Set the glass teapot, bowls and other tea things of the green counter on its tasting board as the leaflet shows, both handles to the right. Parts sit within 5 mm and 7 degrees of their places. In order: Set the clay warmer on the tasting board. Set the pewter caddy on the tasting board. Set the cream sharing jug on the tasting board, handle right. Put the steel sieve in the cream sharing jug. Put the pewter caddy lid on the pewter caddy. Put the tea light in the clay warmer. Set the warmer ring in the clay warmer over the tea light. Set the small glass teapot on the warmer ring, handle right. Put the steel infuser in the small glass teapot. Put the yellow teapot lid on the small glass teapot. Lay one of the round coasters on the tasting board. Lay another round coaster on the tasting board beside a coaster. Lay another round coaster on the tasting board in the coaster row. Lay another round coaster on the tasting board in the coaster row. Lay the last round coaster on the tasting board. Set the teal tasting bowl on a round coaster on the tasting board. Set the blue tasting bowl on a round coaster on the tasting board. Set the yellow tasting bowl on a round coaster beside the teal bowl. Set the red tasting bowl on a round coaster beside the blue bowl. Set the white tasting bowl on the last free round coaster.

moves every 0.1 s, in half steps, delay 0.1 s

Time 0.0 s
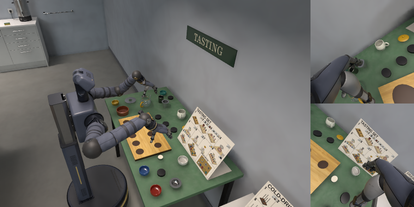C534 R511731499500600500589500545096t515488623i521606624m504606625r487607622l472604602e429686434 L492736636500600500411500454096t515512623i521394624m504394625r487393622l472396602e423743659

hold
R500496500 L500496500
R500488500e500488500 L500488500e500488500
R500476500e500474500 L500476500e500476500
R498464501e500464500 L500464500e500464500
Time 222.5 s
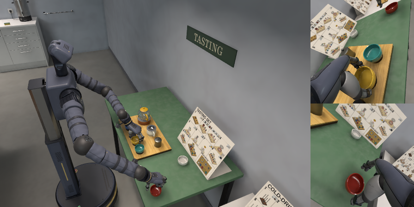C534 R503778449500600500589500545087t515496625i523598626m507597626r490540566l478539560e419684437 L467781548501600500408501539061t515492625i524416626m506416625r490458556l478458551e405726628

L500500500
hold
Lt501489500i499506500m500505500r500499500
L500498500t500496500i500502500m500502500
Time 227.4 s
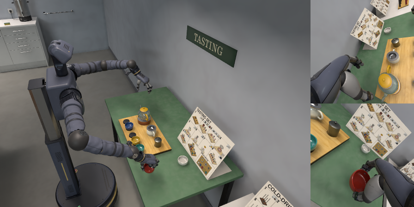C534 R492769480500600500589500546061t516509625i524586626m507585626r490543556l478542551e416675435 L480717620500600500408500539081t515501625i524405626m506405625r490459566l479461559e396689675

R461496600
R462496602
R462496602
R462496602
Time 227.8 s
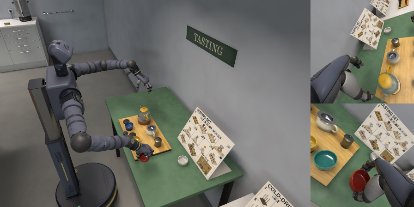C534 R482769504500600500589500545062t516509625i524586626m507585626r490543556l478542551e419682437 L480717620500600500408500539081t515501625i524405626m506405625r490459566l479461559e396689675

R460496603
R460498603
R460498603e532572537
R460496603e537574548
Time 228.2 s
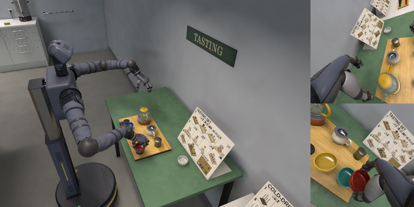C534 R475768524500600500589500545062t516509625i524586626m507585626r490543556l478542551e425696443 L480717620500600500408500539081t515501625i524405626m506405625r490459566l479461559e396689675

R460496603
R460498603
R460498603
R460496603
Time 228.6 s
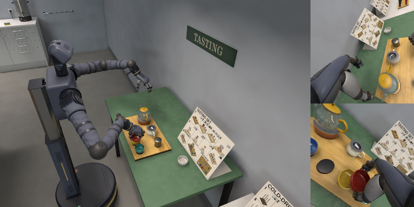C534 R467768546500600500589500545062t516509625i524586626m507585626r490543556l478542551e432714457 L480717620500600500408500539081t515501625i524405626m506405625r490459566l479461559e396689675

R461502596e526566589
R468520585e516556582
R475540564e504548563
R486554534e492534533
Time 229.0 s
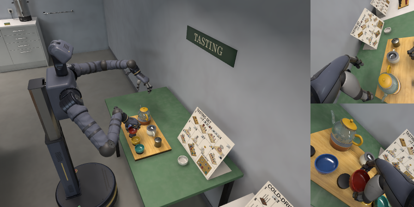C534 R459770566500600500589500545062t516509625i524586626m507585626r490543556l478542551e436727475 L480717620500600500408500539081t515501625i524405626m506405625r490459566l479461559e396689675

R494554511
R498540501
R499522498
hold
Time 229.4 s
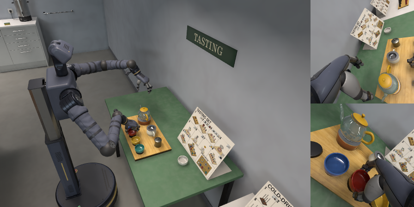C534 R458780569500600500589500545062t516509625i524586626m507585626r490543556l478542551e433730476 L480717620500600500408500539081t515501625i524405626m506405625r490459566l479461559e396689675

hold
hold
L500500500
hold
R502500499
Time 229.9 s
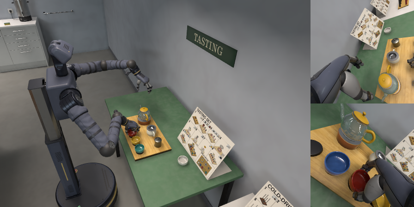C534 R458781569500600500589500545062t516509625i524586626m507585626r490543556l478542551e433730476 L480717620500600500408500539081t515501625i524405626m506405625r490459566l479461559e396689675

Rt500509500i499497500m500494499
R502498499t500501500i500499500m500499500
R502496499t500499500i500501500m500501500
R500494500t500498500i500503500m500503500
R500486500t500497500i500504500m500504500
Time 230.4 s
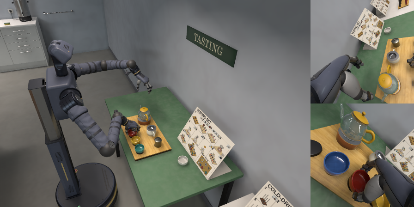C534 R459780569500600500589500545065t516507625i524587626m507587626r490543556l478542551e434730476 L480717620500600500408500539081t515501625i524405626m506405625r490459566l479461559e396689675

R500464500t500493500i500507500m500506500r500499501l500499501
R505444496t500492500i500507500m500507500r500498503l501498502
R520428485500504500500t500491500i500508500m500508500r500498506l501497503
R541432473500508500500i500504500l501499505
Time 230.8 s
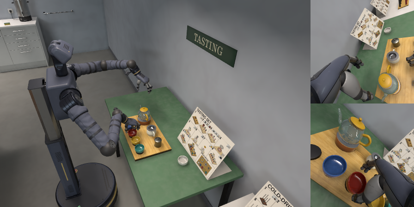C534 R460771568500600500589500545080t515500625i524595626m507594626r490541558l479540553e436726475 L480717620500600500408500539081t515501625i524405626m506405625r490459566l479461559e396689675

R562456457500510500500e516456470
R579482446500512500500r500500502l500500503
R591494441500514500500r500500502
R590498440500516500500r500500502l500500502
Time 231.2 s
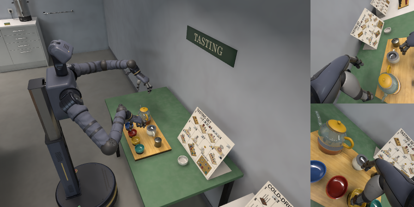C534 R476763556500600500593500536088t515495625i524598626m507598626r490541563l479539557e438718468 L480717620500600500408500539081t515501625i524405626m506405625r490459566l479461559e396689675

R590498440500516500500r500500502
R590500440500514500500r500500502l500500502
R591500441500514500500
R589504442500516500500
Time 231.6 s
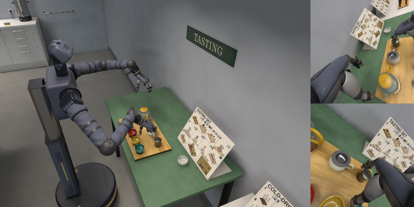C534 R494763545499600500596501527088t515495625i524598626m507598626r490541565l478539559e438713463 L480717620500600500408500539081t515501625i524405626m506405625r490459566l479461559e396689675

R588510440499516498500e507484497
R588512440499514498500
R590514440499514498500
R589514442500514500500
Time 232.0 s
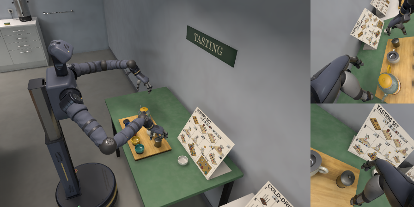C534 R513765532499600500599501516088t515495625i524598626m507598626r490541566l478539560e440711464 L480717620500600500408500539081t515501625i524405626m506405625r490459566l479461559e395689675

R588514440500516500500
R589514442499516498500
R589516442499514498500
R587516443499514498500
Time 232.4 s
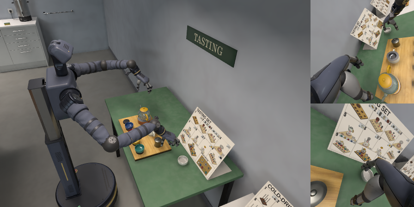C534 R532768519499600500600501505088t515495625i524598626m507598626r490541566l478539560e445711470 L480717620500600500408500539081t515501625i524405626m506405625r490459566l479461559e395689675

R581520445499514498500
R568528455499512498500
R544540471499508498500
R521540487
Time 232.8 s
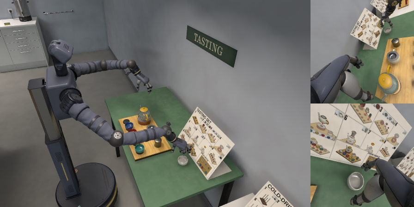C534 R548774508499600500600501496088t515495625i524598626m507598626r490541566l478539560e450712481 L480717620500600500408500539081t515501625i524405626m506405625r490459566l479461559e395689675

R507522497
hold
hold
R498500501
